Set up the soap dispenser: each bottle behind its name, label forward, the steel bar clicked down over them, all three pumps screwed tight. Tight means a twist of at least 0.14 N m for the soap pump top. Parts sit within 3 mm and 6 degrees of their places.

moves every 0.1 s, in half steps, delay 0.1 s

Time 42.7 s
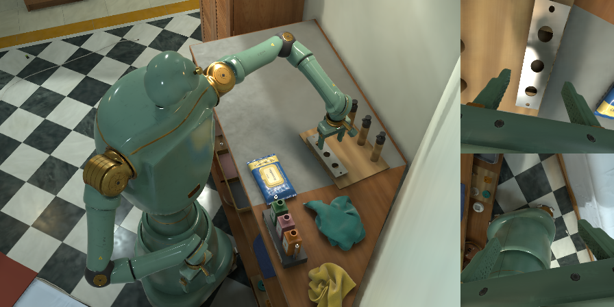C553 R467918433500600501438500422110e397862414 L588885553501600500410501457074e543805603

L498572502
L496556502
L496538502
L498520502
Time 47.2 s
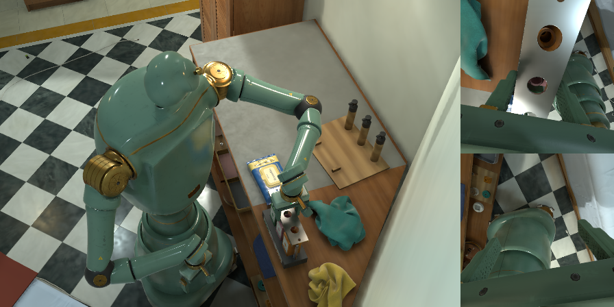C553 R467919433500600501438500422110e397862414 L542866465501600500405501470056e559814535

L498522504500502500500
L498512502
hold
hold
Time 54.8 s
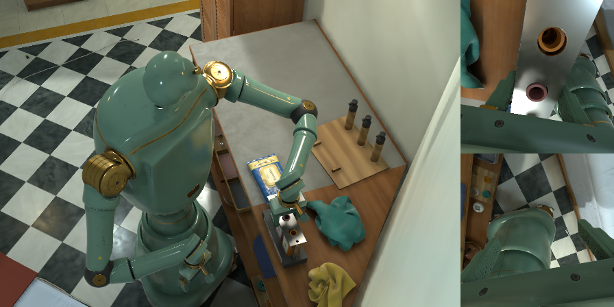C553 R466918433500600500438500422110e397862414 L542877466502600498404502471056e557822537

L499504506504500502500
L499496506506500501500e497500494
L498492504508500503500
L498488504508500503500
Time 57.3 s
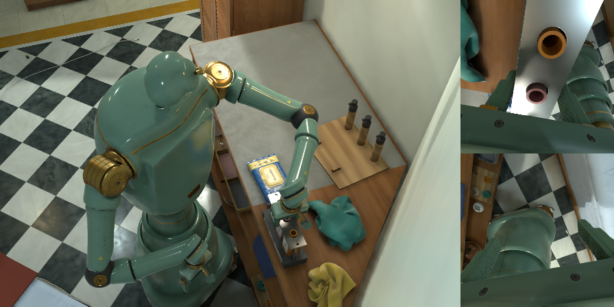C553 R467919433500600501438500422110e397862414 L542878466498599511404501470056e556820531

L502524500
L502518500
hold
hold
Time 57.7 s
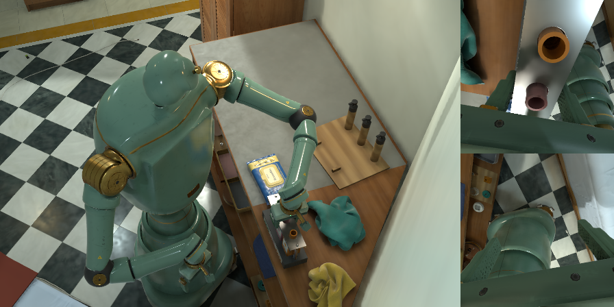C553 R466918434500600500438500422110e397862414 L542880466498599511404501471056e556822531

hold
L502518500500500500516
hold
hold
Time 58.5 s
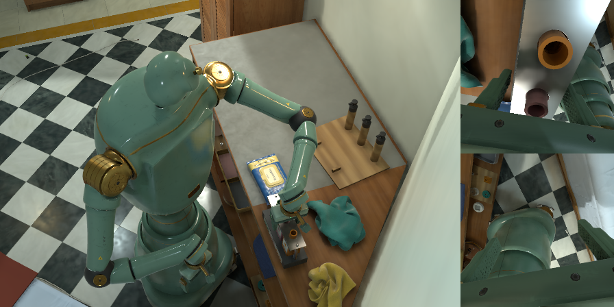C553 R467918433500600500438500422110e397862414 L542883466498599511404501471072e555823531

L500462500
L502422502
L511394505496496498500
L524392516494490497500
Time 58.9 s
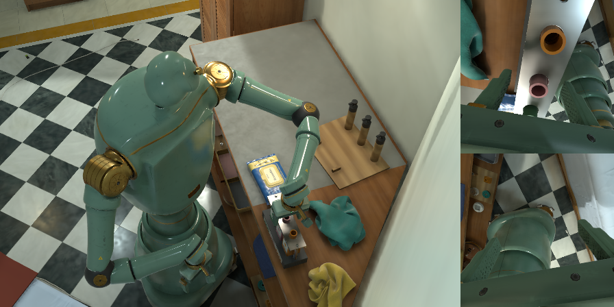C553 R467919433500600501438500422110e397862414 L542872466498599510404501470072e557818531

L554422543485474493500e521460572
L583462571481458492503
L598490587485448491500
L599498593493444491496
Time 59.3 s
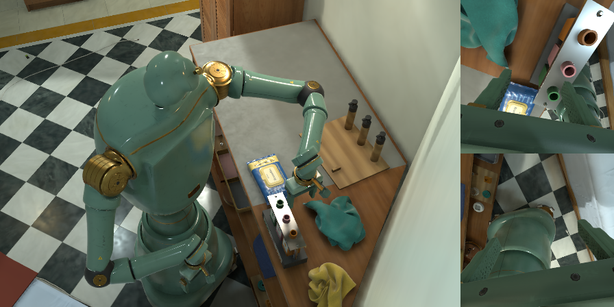C553 R467918433500600501438500422110e397862414 L556858477503600499414502449072e561809546

L597498594497444492500
L595496594499446492494
L595500594499448494500
L593502592499448494500
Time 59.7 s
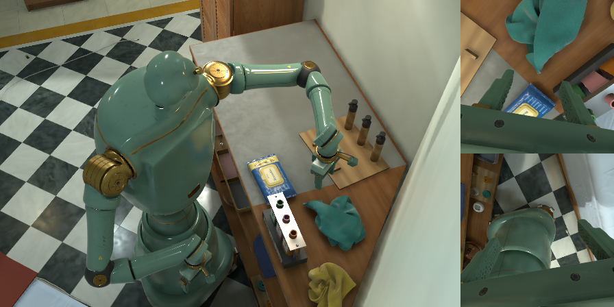C553 R467919433500600501438500422110e397862414 L577858497509600499442504419066e560806567

L593500590499446492500
L595496590497446492497
L596494588497448492507
L599496589499448492500
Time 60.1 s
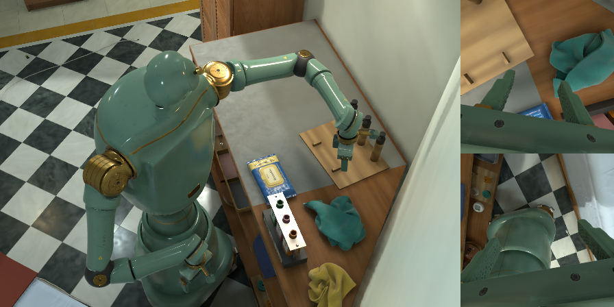C553 R467919433500600501438500422110e397862414 L597858516513599501478504403063e557805579

L600502587499446492500
L600506587499446490496
L596502588499448490500
L590500586499450492497
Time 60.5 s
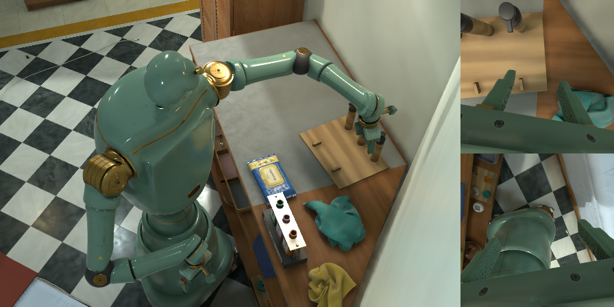C553 R467919433500600501438500422110e397862414 L619859535517598507518504402059e556804581

L571512570499460492500
L551526550499472494500
L526520526
hold
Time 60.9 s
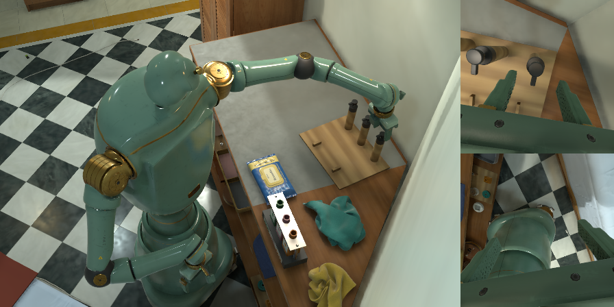C553 R467919433500600501438500422110e397862414 L632862549518598510544502410058e558806577

L500498498500500498500
hold
L500506498
L500532504
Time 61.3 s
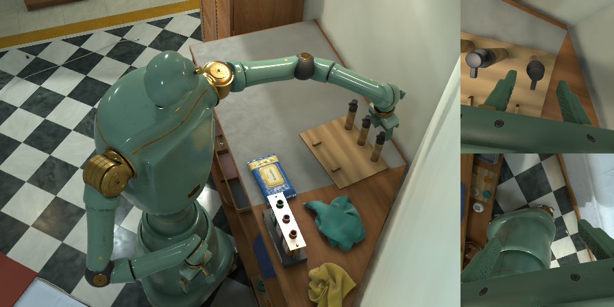C553 R467919433500600501438500422110e397862414 L633862549518598510544501410058e558806577

L503560508
L507566507
L508552503
L504528502
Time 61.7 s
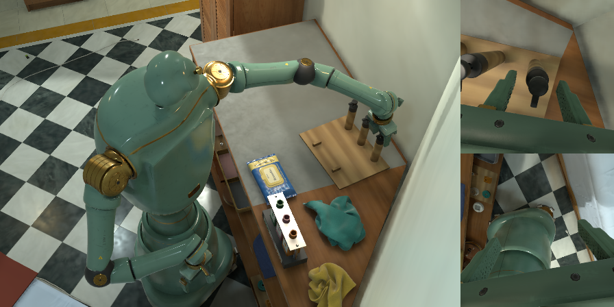C553 R467919433500600501438500422110e397862414 L634874551518598510544501410058e558810575

L502508500
hold
hold
L498500500500500498460
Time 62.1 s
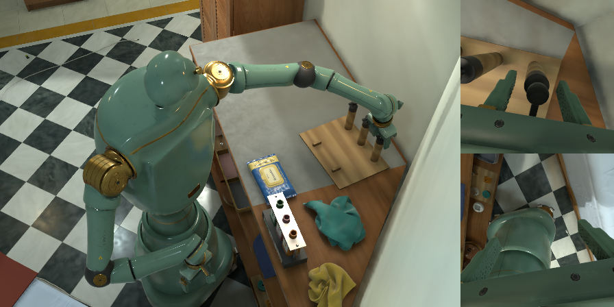C553 R467919433500600501438500422110e397862414 L634876551518598510544501410058e558812573

L498500500500500500460
L498498502500500500460
L500498500
L500494502
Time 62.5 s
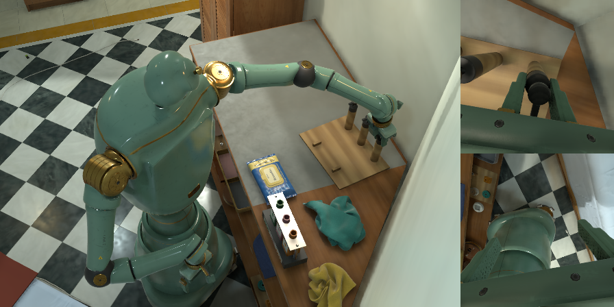C553 R467919433500600501438500422110e397862414 L634876551519598510544501410031e558812573

L500464502
L500428504
L500400504
L503386506
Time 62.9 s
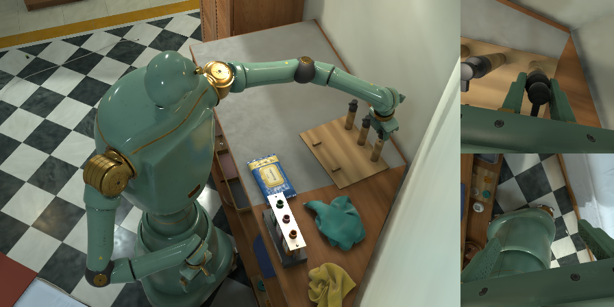C553 R467919433500600501438500422110e397862414 L634866551519598510544501410031e558809575

L502394502
L502416498
L502450498
L500482498
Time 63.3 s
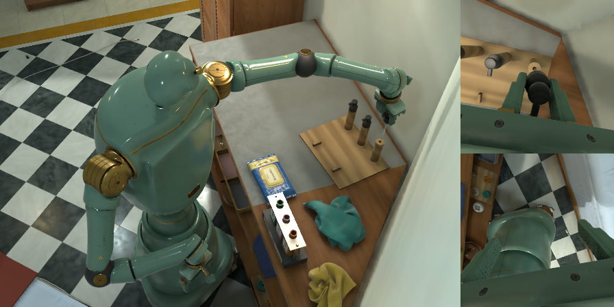C553 R467919433500600501438500422110e397862414 L635846551519598510544501410031e559801575

hold
hold
L473494470500502500500
L446490439e494494523
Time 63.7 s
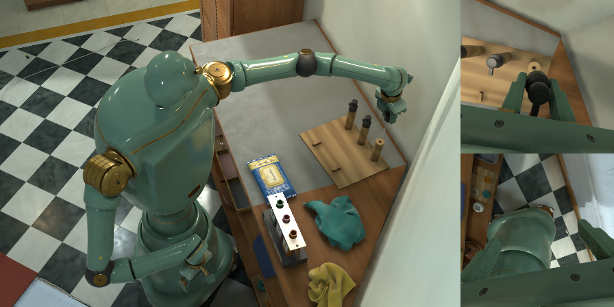C553 R467919433500600501438500422110e397862414 L635845551519598510544501410031e559801575

L424484419500502500500
L413478408500504502500
L408478398
L408482392500504502500
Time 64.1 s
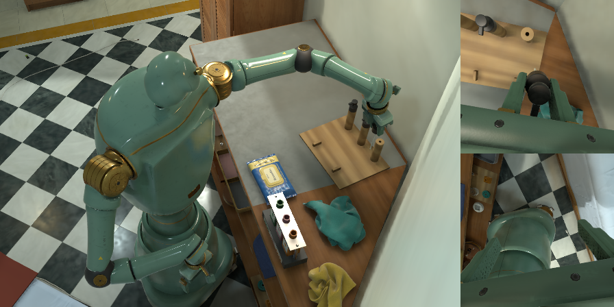C553 R467918433500600500438500422110e397862414 L618841533520597510541501409031e558799579

L408484394498504502500
L409488402498504502500
L409492404500504502500
L411494404500504502500
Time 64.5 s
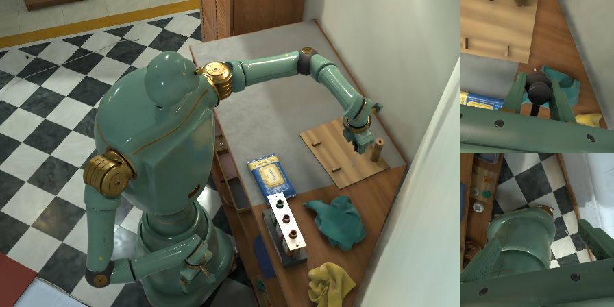C553 R467919433500600500438500422110e397862414 L599839511520597509539501408031e559797573

L411496402500504502500
L409498400
L409502404500504502500
L411504408
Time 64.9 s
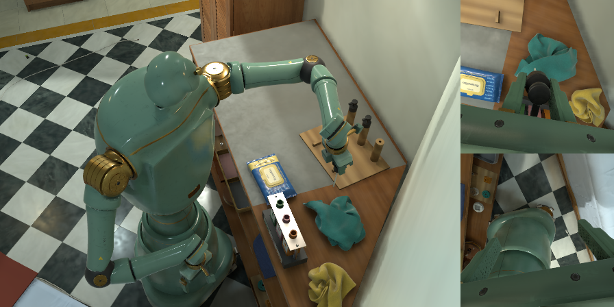C553 R467919433500600500438500422110e397862414 L580838490520598510537502407031e562793559

L413504410498504500500
L411502408498504500500e490490409
L411504404498504500500e481482401
L411504400498504500500e468462392
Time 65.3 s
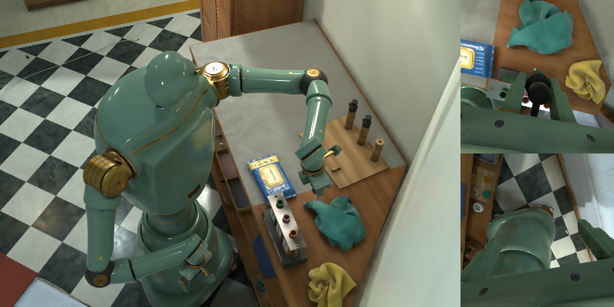C553 R467918433500600500438500422110e397862414 L561839470520598509534502406031e561789540

L421504409498504500500e463462403
L438500431498504500500e465470425
L464500463
L489500489
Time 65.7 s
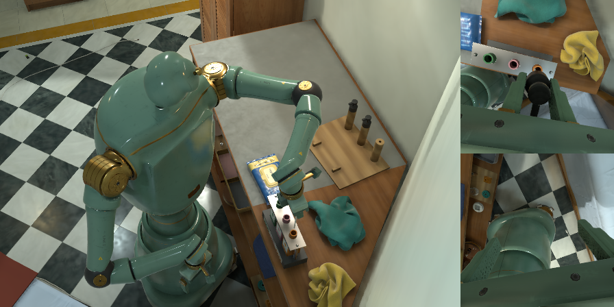C553 R467919433500600501438500422110e397862414 L546840453520598509532502405031e554782520

L500500500
hold
L500504500
L502534498
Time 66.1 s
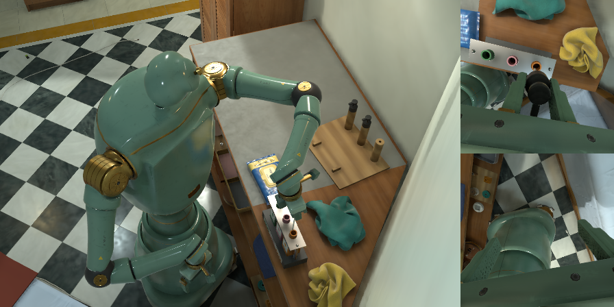C553 R467919433500600501438500422110e397862414 L545840452520598508531501405031e553782518

L504570498
L502598498
L500606498
L498586500
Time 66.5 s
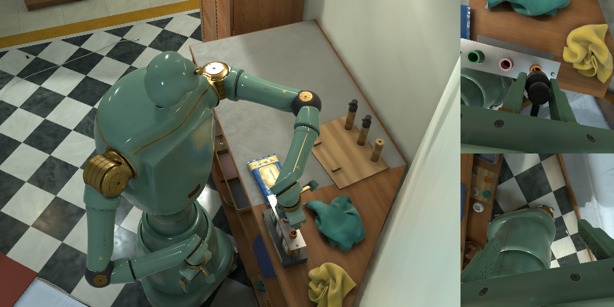C553 R467919433500600501438500422110e397862414 L546857451520598508532502405031e554790517

L500558502
L500530502
hold
hold
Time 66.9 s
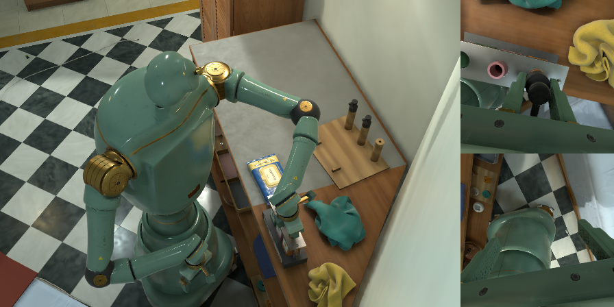C553 R467919433500600501438500422110e397862414 L546868452520598508531501405031e554799516

hold
hold
hold
L500498502
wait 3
L500502498500500498500
L500508498502500496500
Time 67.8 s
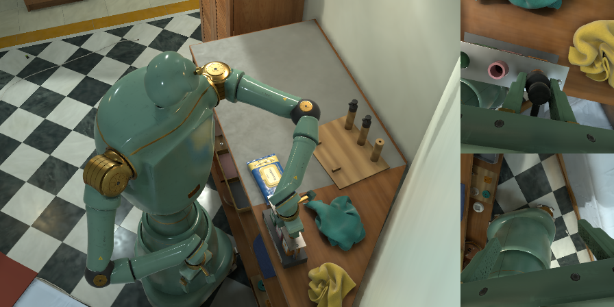C553 R467919433500600501438500422110e397862414 L546868452520598508531501405031e554799516

L500518498
L500524498
L500516500
hold
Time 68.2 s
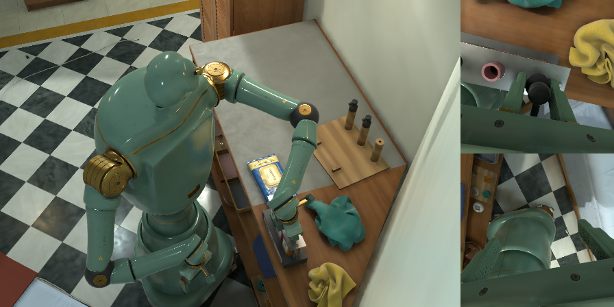C553 R467919433500600501438500422110e397862414 L546872451522597509532502405031e553801515

L500498500
hold
L500498500500500500521
hold
L500500500
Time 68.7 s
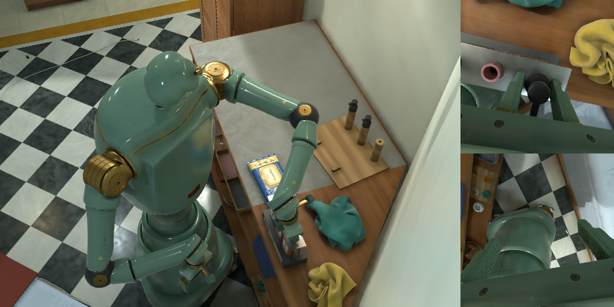C553 R467919433500600501438500422110e397862414 L546872451522597509531502405051e553801515

hold
L498500500498500504500
L498498500492500523500
L498496500486500541500
L500496502489500533500
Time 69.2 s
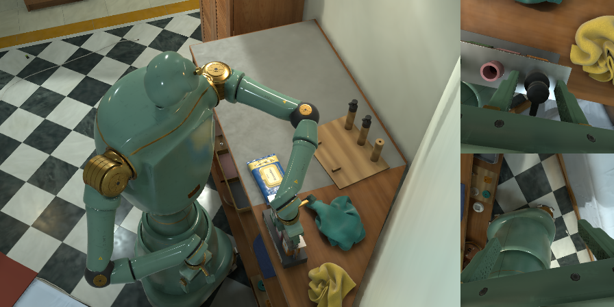C553 R467919433500600501438500422110e397862414 L546872451515599506531501405052e554803517

hold
hold
hold
L500500500498500500460
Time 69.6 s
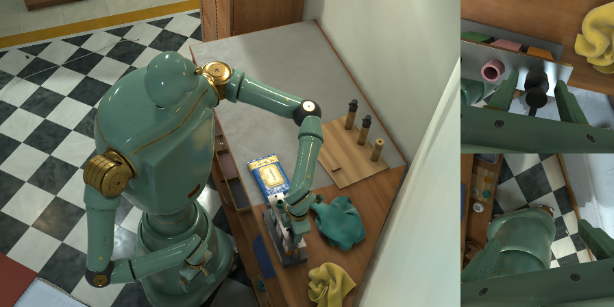C553 R467919433500600501438500422110e397862414 L546871451500600502531502405052e556805521

L500500500498500500460
L500498500500500500460
L500498500500500500490
L500498500500508500490
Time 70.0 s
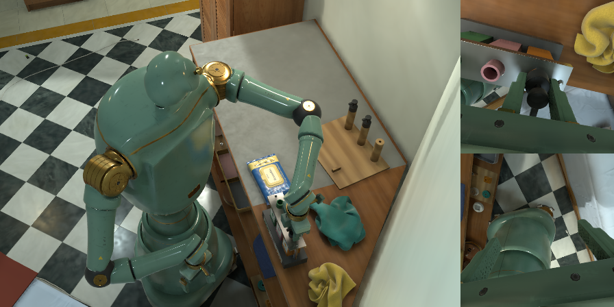C553 R467919433500600501438500422110e397862414 L546871451500600501531501405031e556805522

L500498500500548500490
L500498498500592500500e496526500
L500498498500612498500
L500498498500616498500
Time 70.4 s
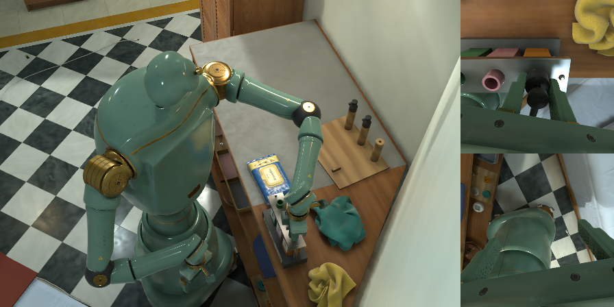C553 R467918433500600501438500422110e397862414 L546871451500600501497501400031e556808522

L498498498500618498500
L498498498498618500500
L500498498498620500500
L500498498500618498500
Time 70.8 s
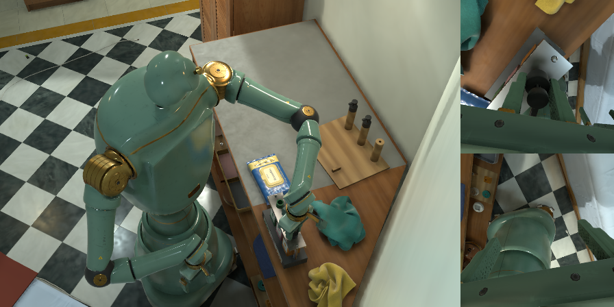C553 R467919433500600501438500422110e397862414 L546871451501600500421501439031e555813522

L500500498498620498500
L500500498498618500500e494530501
L500500498498618500500
L498500498498618500500
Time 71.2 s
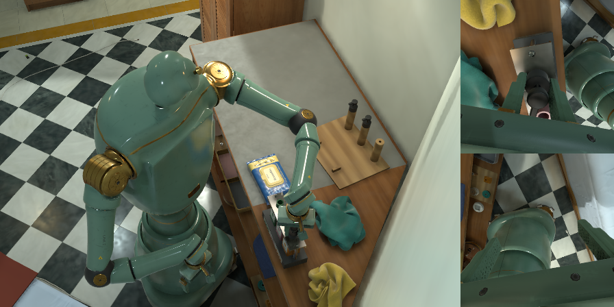C553 R467919433500600501438500422110e397862414 L546872451500600500402501522031e554818523

L498502498498616498500
L498502498498618498500
L500502498498618500500
L500502498498620500500e488530499
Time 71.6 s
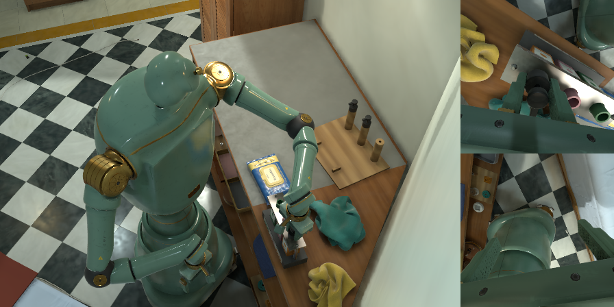C553 R467918433500600500438500422110e397862414 L546872451500600499453500589031e552823522

L498502498498618500500
L498502498496618498500
L498502498496616500500
L498502498498620500500
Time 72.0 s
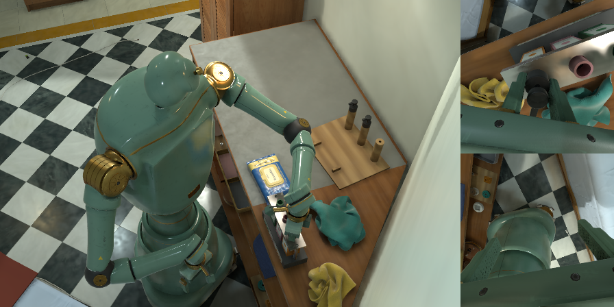C553 R467919433500600501438500422110e397862414 L546872451499600500539500592031e550827522

L498502498498618500500e484528497
L500502498498618500500
L500502498498618500500
L498500500498620500500
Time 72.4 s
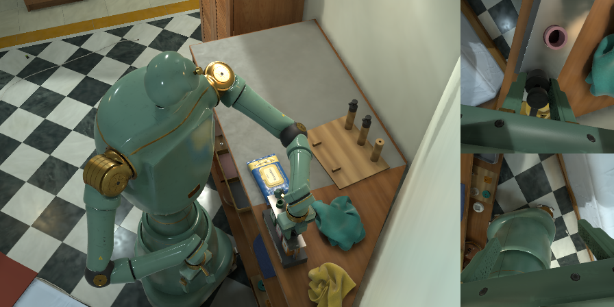C553 R467919433500600501438500422110e397862414 L546872451499600501596501529031e547832521

L500500500498618500500e482528496
L500500498500608500500
L500500498500568500500
hold
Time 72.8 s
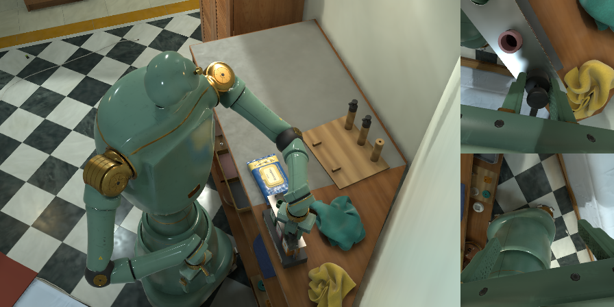C553 R467919433500600501438500422110e397862414 L546872451499600502585501447031e544837520

L500500498498504500500
hold
hold
L500500500500498500530
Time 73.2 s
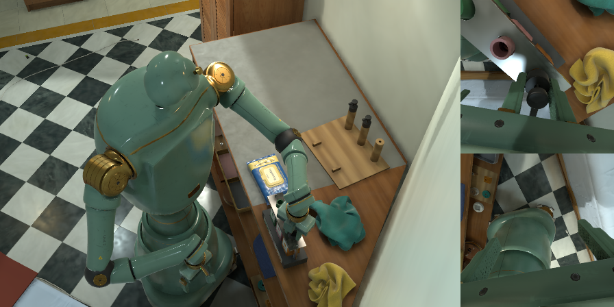C553 R467919433500600501438500422110e397862414 L546872451499600502578501437031e544837520

hold
L500500500498500500500
hold
L498496500500492500500
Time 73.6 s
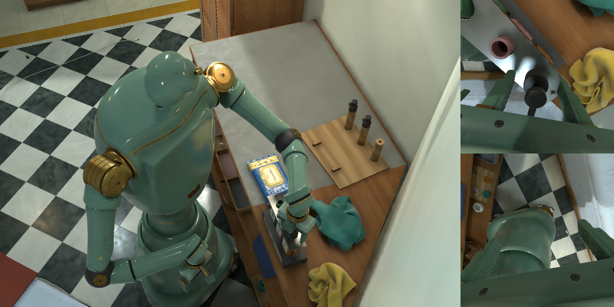C553 R467919433500600501438500422110e397862414 L546872451499600502578501437061e544837520

L498480502500450500500
L498464502500404500500
L500472502500384500500
L500488502500380500500e518470504
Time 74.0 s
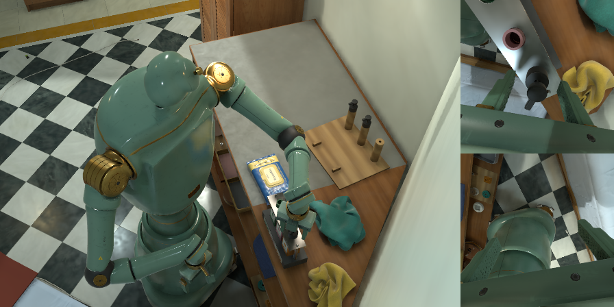C553 R467919433500600501438500422110e397862414 L546868451499600501595501468061e547832520

L500498500500378500500e512478505
L500498500500378500500
L500498502500380500500
L498498500500380500500
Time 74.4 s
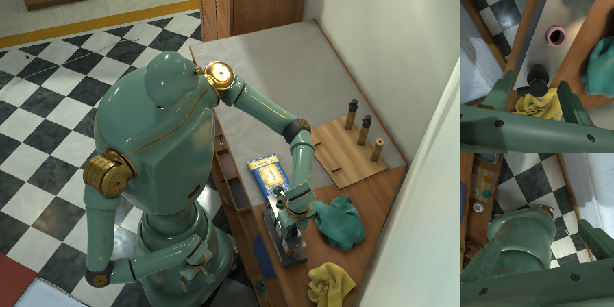C553 R467919433500600501438500422110e397862414 L546867450499600500584501554061e551826521

L500498500500380500500
L500498500500380500500e508480503
L500498500500380500500
L500498500500380500500
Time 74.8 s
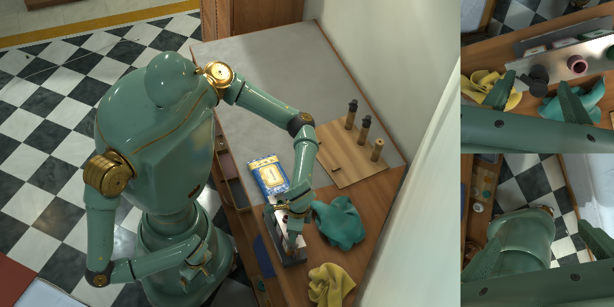C553 R467919433500600501438500422110e397862414 L546867450499600499510501600061e553820522

L500498500500380500500
L500500500500378500500
L500500502500378500500
L500498502500380500500
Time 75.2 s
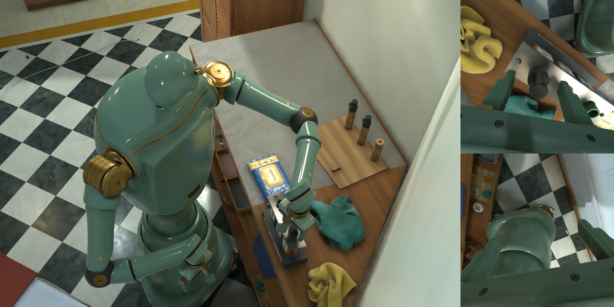C553 R467919433500600501438500422110e397862414 L546867450501600499428501569061e555814522

L500498502498382500500e504480502
L500498500500380500500
L498498500500380500500
L498500500500378500500
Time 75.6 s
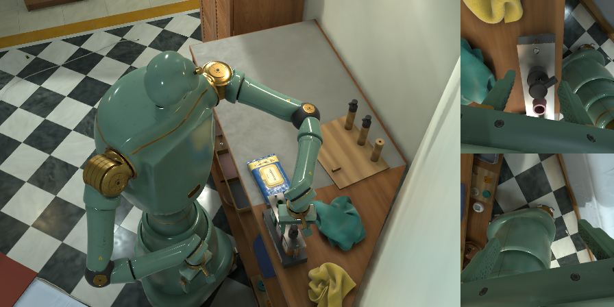C553 R467919433500600501437500422110e397862414 L547867451502600500401501488061e556809522

L498500500498380500500
L500498500498380500500
L500498500500378502500
L498500500500380502494
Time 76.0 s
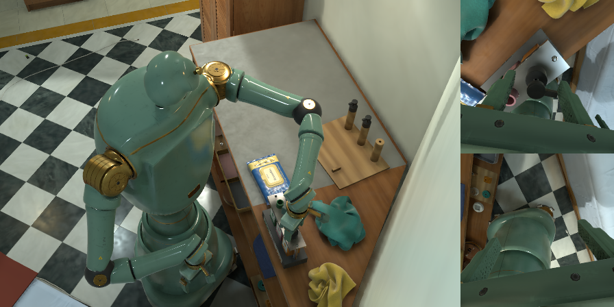C553 R467919433500600501438500422110e397862414 L546867451502600500448501415061e556803522

L500518500500380500500
L500534502500388500500
L500526502500430500500
hold
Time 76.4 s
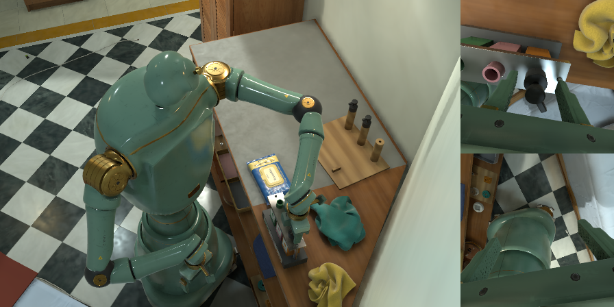C553 R467919433500600501438500422110e397862414 L546871451500600502533502406055e556799520

hold
L500498500
L500500500500500500460
L500500500500500500460
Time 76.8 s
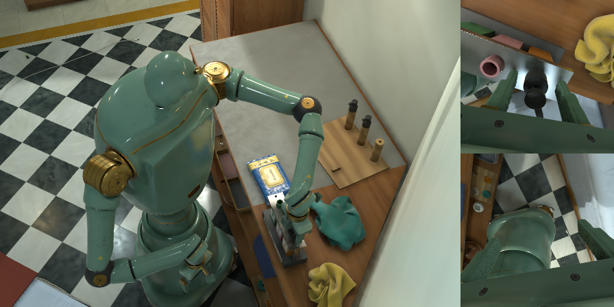C553 R467919433500600501438500422110e397862414 L546872451500600502543501410055e556799520

L498498500500500500460
hold
L500498498500508500500
L500498498500550500500
